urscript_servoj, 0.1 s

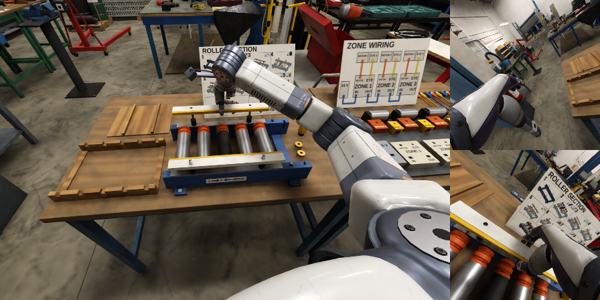R joints 65 43 -52 92 40 -90 55, 658 -294 153, -1 0 -100, 93 -36 -1, 32, tips 15 23 124, 24 70 125, 6 70 125, -10 43 56, -22 42 51. L joints 102 98 -63 129 80 -69 35, 441 395 384, 42 0 -91, -91 0 -42, 96, tips 15 12 123, 21 -106 124, 4 -106 125, -13 -107 122, -28 -104 102. Torso joints 693. Base. Camera 122 -36 555, 61 -31 -72, -45 -89 0
servoj([1.1351, 0.7566, -0.9054, 1.6038, 0.7033, -1.5692, 0.9568]) # right
rq_move(169) # right
set_thumb([0.015, 0.023, 0.124]) # right
set_index([0.024, 0.070, 0.125]) # right
set_middle([0.006, 0.070, 0.125]) # right
set_ring([-0.010, 0.043, 0.056]) # right
set_little([-0.022, 0.042, 0.051]) # right
servoj([1.7886, 1.7070, -1.0989, 2.2545, 1.4031, -1.2047, 0.6051]) # left
rq_move(0) # left
set_thumb([0.015, 0.012, 0.123]) # left
set_index([0.021, -0.106, 0.124]) # left
set_middle([0.004, -0.106, 0.125]) # left
set_ring([-0.013, -0.107, 0.122]) # left
set_little([-0.028, -0.104, 0.102]) # left
set_torso([0.693])
set_base([0.000, 0.000, 0.0000])

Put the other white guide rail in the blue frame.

servoj([1.1273, 0.7561, -0.9067, 1.6029, 0.6972, -1.5654, 0.9635]) # right
rq_move(208) # right
set_thumb([0.017, 0.045, 0.118]) # right
set_index([0.023, 0.059, 0.122]) # right
set_middle([0.005, 0.060, 0.121]) # right
set_ring([-0.010, 0.043, 0.055]) # right
set_little([-0.021, 0.042, 0.051]) # right
servoj([1.7887, 1.7081, -1.0991, 2.2547, 1.4036, -1.2040, 0.6044]) # left
